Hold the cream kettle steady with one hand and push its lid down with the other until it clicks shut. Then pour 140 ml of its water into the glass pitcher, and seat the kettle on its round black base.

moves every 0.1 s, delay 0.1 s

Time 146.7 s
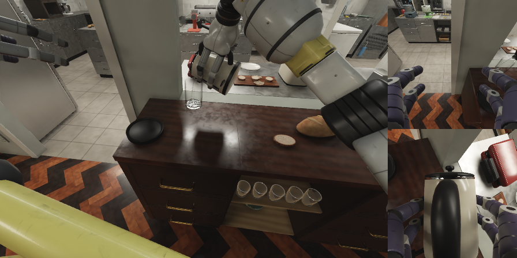C543 R523576434491591539551470580120t529423735i529568734m471574735r471417735e591553315 L366541388513555583599500485170t529598734i529403735m471403735r471598734e285544238

hold
hold
R500495499499500498500
R499494499498500497500
hold
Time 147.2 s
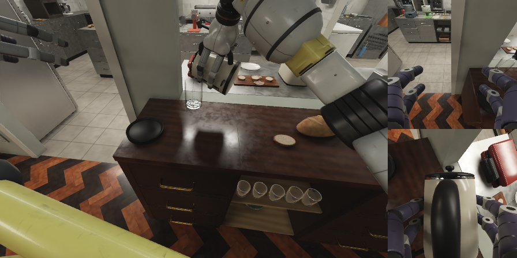C543 R523576434492592539551470581120t529423735i529568734m471574735r471417735e591552315 L366540388512555583599500485170t529598734i529403735m471403735r471598734e284544238

hold
hold
hold
hold
hold
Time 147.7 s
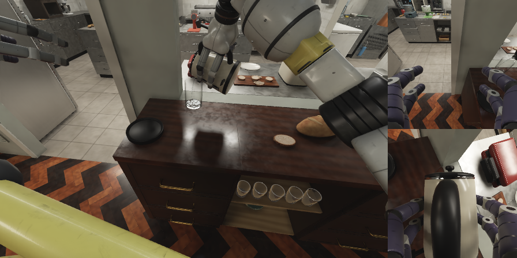C543 R522575434493592539551470581120t529423735i529568734m471574735r471417735e589551315 L366541388513555583599500485170t529598734i529403735m471403735r471598734e285544238

hold
hold
hold
R500495499499500498500
R499495499498500497500
